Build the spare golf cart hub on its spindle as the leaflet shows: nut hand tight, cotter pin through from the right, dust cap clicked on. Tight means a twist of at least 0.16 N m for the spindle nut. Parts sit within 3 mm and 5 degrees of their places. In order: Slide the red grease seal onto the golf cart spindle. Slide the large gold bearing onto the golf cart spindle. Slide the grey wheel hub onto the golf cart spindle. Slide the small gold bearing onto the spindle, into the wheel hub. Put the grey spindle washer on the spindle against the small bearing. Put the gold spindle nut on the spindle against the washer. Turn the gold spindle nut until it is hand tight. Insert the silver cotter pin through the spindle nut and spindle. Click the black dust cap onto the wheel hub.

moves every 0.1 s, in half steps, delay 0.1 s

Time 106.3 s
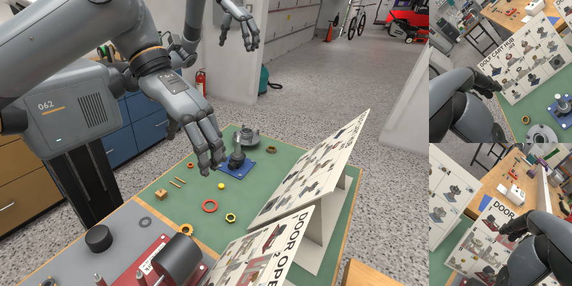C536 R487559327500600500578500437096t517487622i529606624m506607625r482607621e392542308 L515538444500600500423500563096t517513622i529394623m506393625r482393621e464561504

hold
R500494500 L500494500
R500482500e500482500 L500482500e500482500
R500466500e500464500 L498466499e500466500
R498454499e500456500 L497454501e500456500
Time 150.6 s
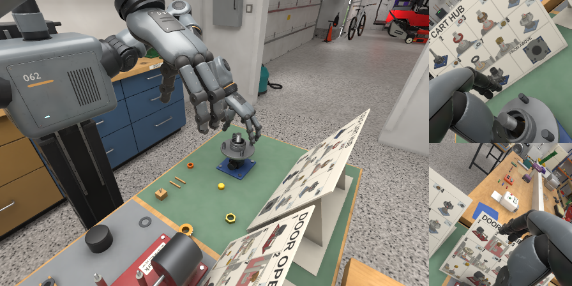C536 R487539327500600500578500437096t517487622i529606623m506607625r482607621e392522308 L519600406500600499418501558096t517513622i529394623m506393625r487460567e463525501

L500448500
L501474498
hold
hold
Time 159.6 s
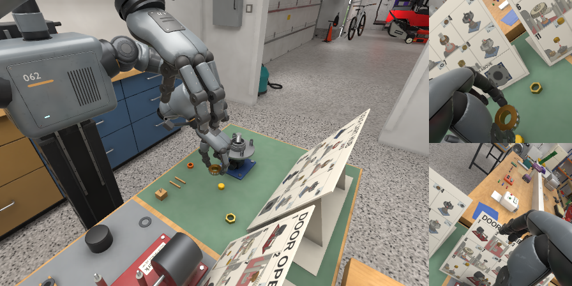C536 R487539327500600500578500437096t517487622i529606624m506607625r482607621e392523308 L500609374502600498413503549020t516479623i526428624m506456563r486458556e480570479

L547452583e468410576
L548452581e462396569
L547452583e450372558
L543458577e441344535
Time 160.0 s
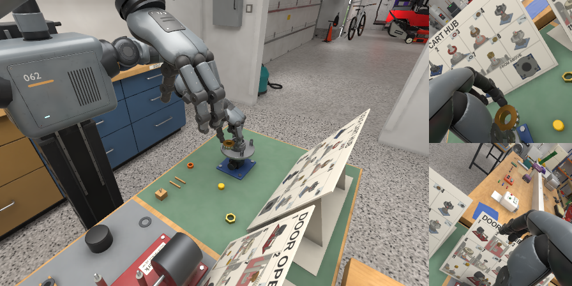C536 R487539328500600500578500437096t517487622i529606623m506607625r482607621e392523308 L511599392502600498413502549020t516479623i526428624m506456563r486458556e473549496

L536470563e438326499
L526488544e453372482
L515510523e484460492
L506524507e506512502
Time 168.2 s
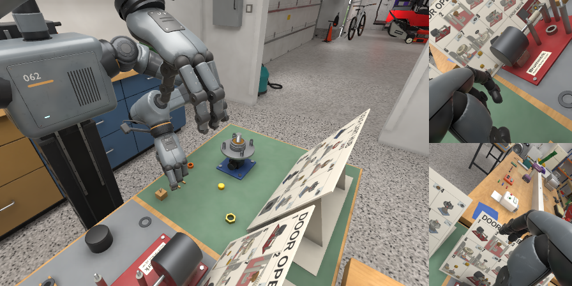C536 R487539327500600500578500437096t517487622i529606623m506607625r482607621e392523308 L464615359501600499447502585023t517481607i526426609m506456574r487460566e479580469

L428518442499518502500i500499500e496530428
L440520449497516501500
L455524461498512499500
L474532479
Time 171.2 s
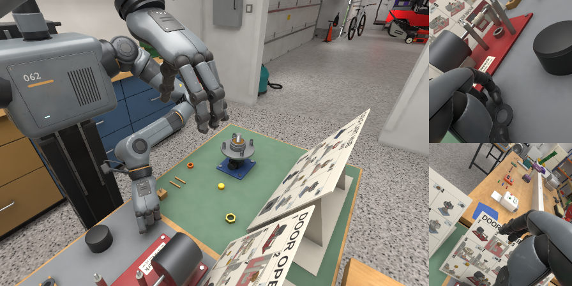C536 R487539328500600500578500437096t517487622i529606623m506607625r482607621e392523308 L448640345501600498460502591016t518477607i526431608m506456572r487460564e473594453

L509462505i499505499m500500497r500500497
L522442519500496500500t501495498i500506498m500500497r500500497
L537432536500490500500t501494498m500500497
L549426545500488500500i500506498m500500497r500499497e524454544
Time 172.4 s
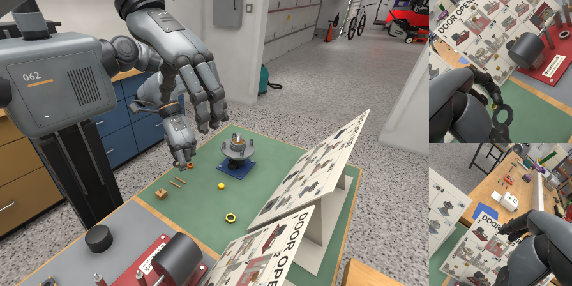C536 R487539327500600500578500437096t517487622i529606623m506607625r482607621e392523308 L474601368501600497444503583016t517476608i526431609m506455564r486458557e479574477

L577480566503488499500e468506554
L581490568503488499500
L581496568500488500500
L580502570500488500500
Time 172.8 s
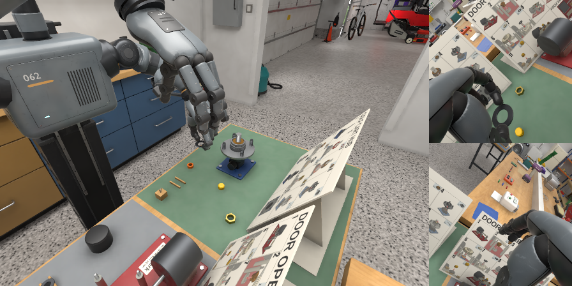C536 R487539327500600500578500437096t517487622i529606623m506607625r482607621e392523308 L490595382501600498437502578016t517476608i526431609m506455564r486458556e470578488

L578502569501488498500
L578500569501488498500
L575500566501488498500
L564506555502490501500
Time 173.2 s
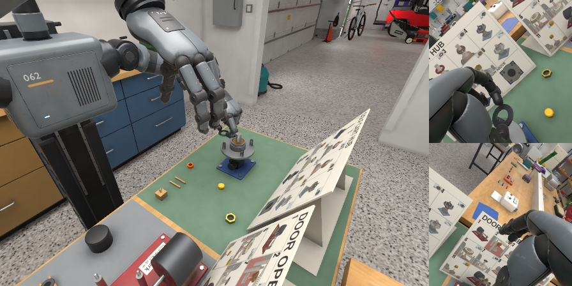C536 R487539328500600500578500437096t517487622i529606623m506607625r482607621e392523308 L508595397501600498430503572016t517476608i526431609m506455564r486458556e463576498

L552512544502492501500
L530522527
L509528510
L500522500
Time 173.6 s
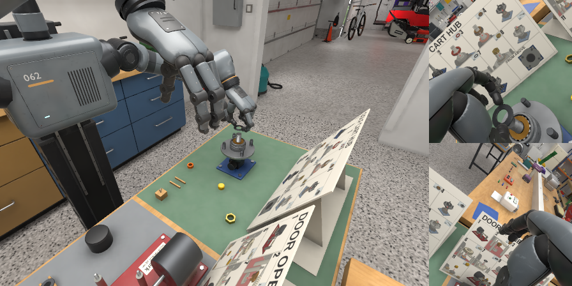C536 R487539328500600500578500437096t517487622i529606623m506607625r482607621e392523308 L519598407501600498426502568016t517476608i526431609m506455564r486458556e460577501

hold
hold
hold
L500502500
L500506500
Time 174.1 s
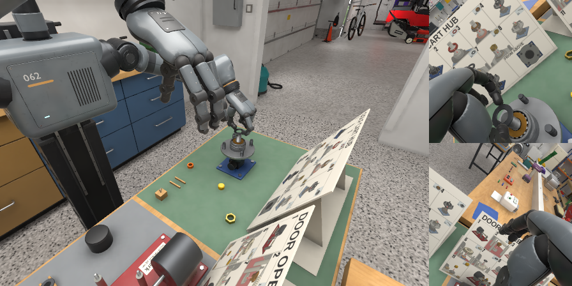C536 R487539327500600500578500437096t517487622i529606623m506607625r482607621e392523308 L519601407501600499426502568016t517476608i526431609m506455564r486458556e459577501

L500510500
L500510500
L498512499
L498512499
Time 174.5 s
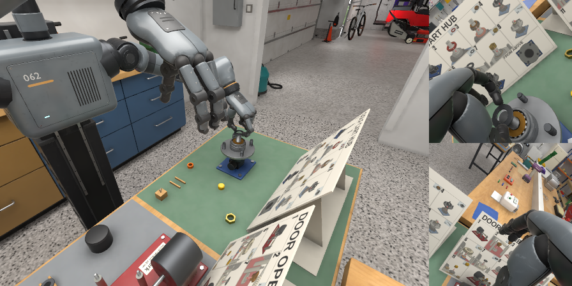C536 R487539327500600500578500437096t517487622i529606623m506607625r482607621e392523308 L520603407501600499426502568016t517476608i526431609m506455564r486458556e459578501

L499510502
L500510500
L500510500
L500510500
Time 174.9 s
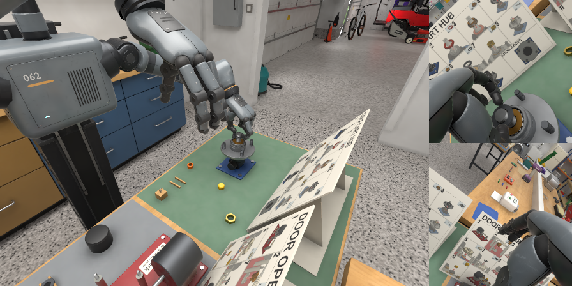C536 R487539327500600500578500437096t517487622i529606623m506607625r482607621e392523308 L519606407501600499426502568016t517476608i526431609m506455564r486458556e458579501

L500512500
L500512500
L500510500
L498510499
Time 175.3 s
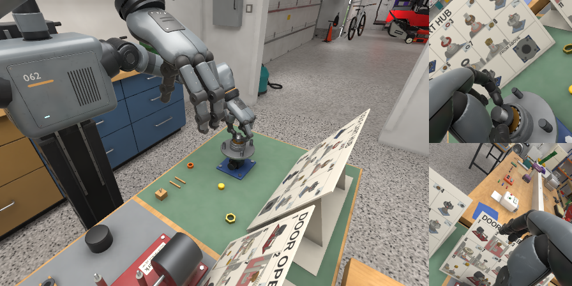C536 R487539327500600500578500437096t517487622i529606623m506607625r482607621e392523308 L519608407501600499426502568016t517476608i526431609m506455564r486458556e458580501

L498510499
L500510500
hold
hold
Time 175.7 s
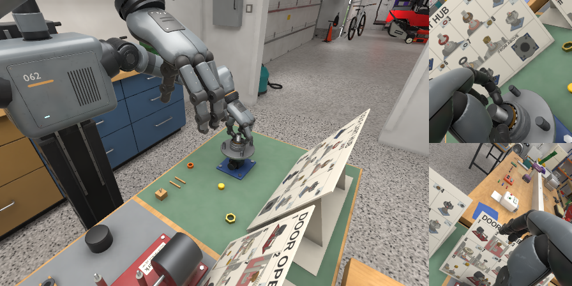C536 R487539327500600500578500437096t517487622i529606623m506607625r482607621e392523308 L519610407501600499426502568016t517476608i526431609m506455564r486458556e457580501

hold
Lt501496499i500504498
Lt500499500i500501500
Lt500501500i500499500
Lt500502500i500498500
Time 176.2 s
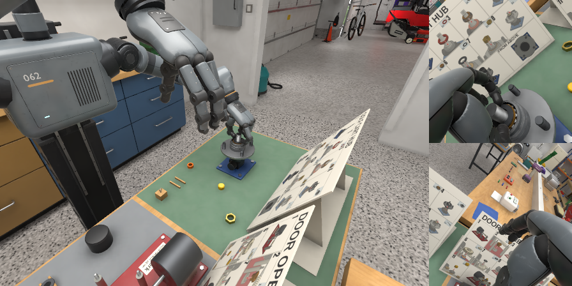C536 R487539327500600500578500437096t517487622i529606624m506607625r482607621e392523308 L519610407501600499426502568016t517476608i526431609m506455564r486458556e457581501

Lt500503500i500497500
Lt500507501i501493500m500501504r500501504
Lt500507500m500500506r500501505
Lm500500506r500501505
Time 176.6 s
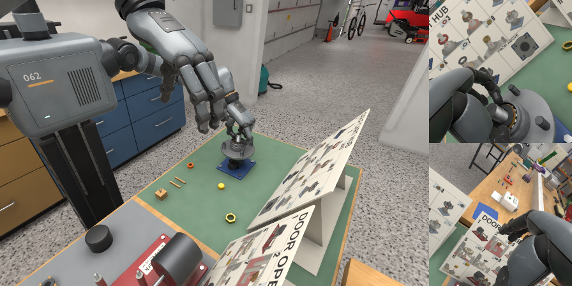C536 R487539327500600500578500437096t517487622i529606623m506607625r482607621e392523308 L519610407501600499426502568021t517479608i526428609m506455564r487458557e457581501

Li500498500m500500504r500501506
Lm500500504r500501505
L499502497m500500505
Lm500500506r500500502
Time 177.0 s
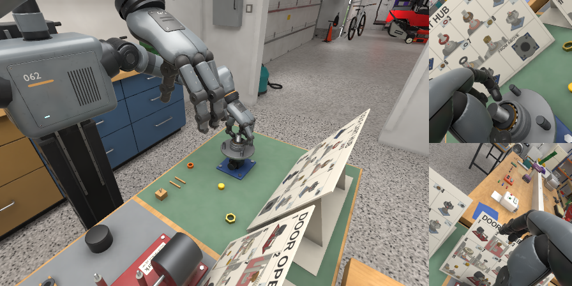C536 R487539328500600500578500437096t517487622i529606623m506607625r482607621e392523308 L520610407501600498426502568028t517484608i527423609m506456569r487460564e457580501

Lm500499507
Lm500499507
Lm500499506
L497494497i500501500m500500501
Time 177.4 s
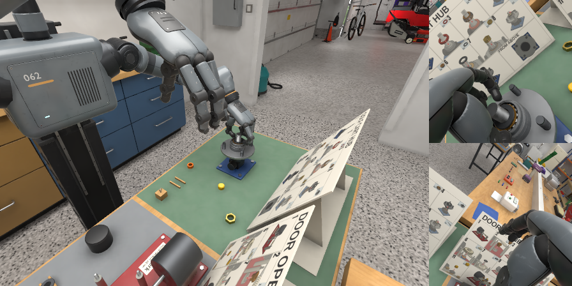C536 R487539328500600500578500437096t517487622i529606623m506607625r482607621e392523308 L520610407501600498426502568028t517484608i527423609m506456576r487460566e457581501

L497474492500496500500t500499500
L495462479500490500500m500501499
L491480458501478498500m500501497
L489504440501468498500
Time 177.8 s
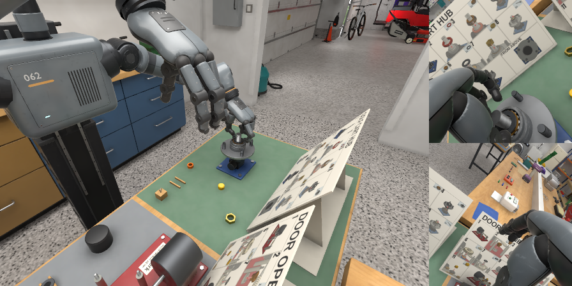C536 R487539328500600500578500437096t517487622i529606623m506607625r482607621e392523308 L519606405501600498424502565027t517484608i527424609m506456578r487460566e459580500

L488516431500464500500
L489518429500464500500m500500499
L486518430500464500500
L484516430500464500500
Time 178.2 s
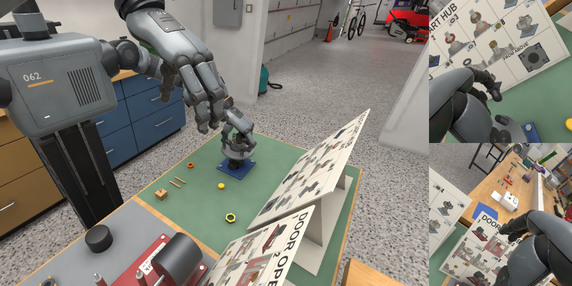C536 R487539327500600500578500437096t517487622i529606623m506607625r482607621e392523308 L517608391501600499410502543026t517483608i527424609m506456575r487460566e468585486

L484514430500464500500
L485516428499464497500
L487518428501464498500
L486518430500464500500
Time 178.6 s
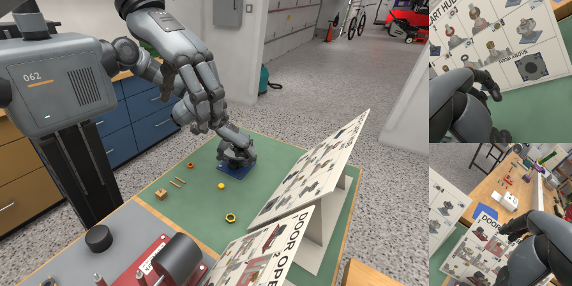C536 R487539327500600500578500437096t517487622i529606623m506607625r482607621e392523308 L514612375502600499401502516026t517483608i527424609m506456575r487460566e472591466

L486516430500464500500
L486518430500466500500
L486518430500466500500
L489518434500466500500
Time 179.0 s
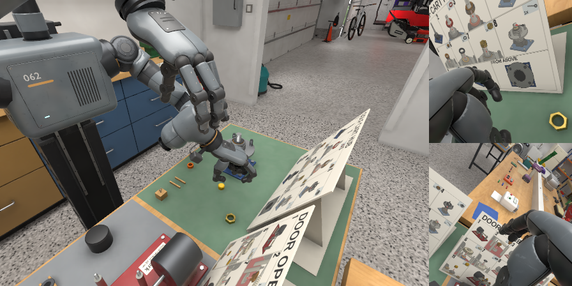C536 R487539327500600500578500437096t517487622i529606623m506607625r482607621e392523308 L511616360502600500401502489026t517483608i527424609m506456575r487460566e472594443

L491518447501472498500
L491522462501480498500e488492453
L496532481498490499500
L500536496
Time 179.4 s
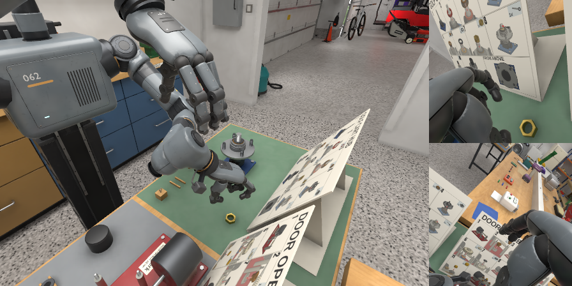C536 R487539327500600500578500437096t517487622i529606623m506607625r482607621e392523308 L509620348502600501405502468026t517483608i527424609m506456575r487460566e469593427

L500522500
hold
hold
L500518500500496500500
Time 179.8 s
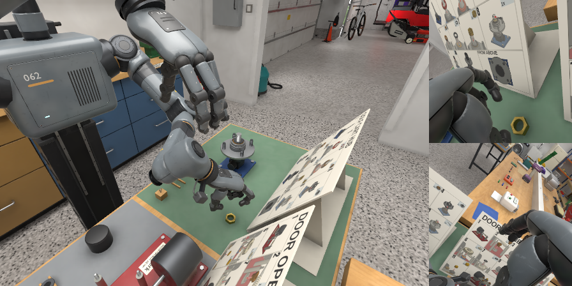C536 R487539328500600500578500437096t517487622i529606623m506607625r482607621e392523308 L509625347502600501406502467026t517483608i527424609m506456575r487460566e467594426

L500538500500494500500
L500544500500494500500
L498540499500496500500
L498534499500498500500
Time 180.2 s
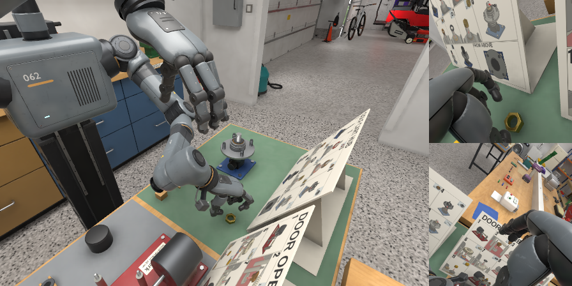C536 R487539327500600500578500437096t517487622i529606624m506607625r482607621e392523308 L509632347502600501407502463026t517483608i527424609m506456575r487460566e466596426

L500530500
L502526501
L501524503
L500514500
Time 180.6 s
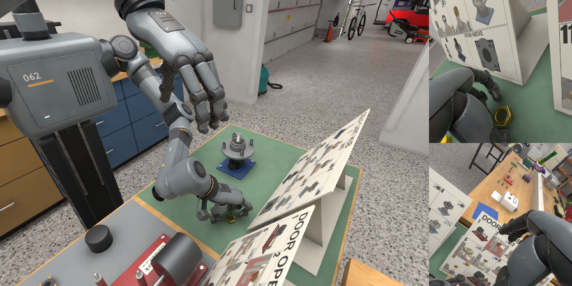C536 R487539327500600500578500437096t517487622i529606623m506607625r482607621e392523308 L509639347502600501407502462026t517483608i527424609m506456575r487460566e464597426

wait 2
Lt500501500
Lt500497500i500503500
Lt500492500i499508500
Lt500488500i499512500
